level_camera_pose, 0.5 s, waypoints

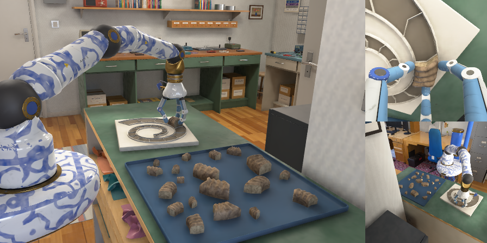R -24 399 1218, 1 100 0, 97 -1 23, 49, tips 0 -33 146, 29 16 146, -28 15 147. Base. Camera 441, 1 32 95, 100 -2 0
R494600555501600500597499523049t500500500i500500500m500500500 B500500500

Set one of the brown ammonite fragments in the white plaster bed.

R494594554501600500597499523043i499500500m508497498 B499500500
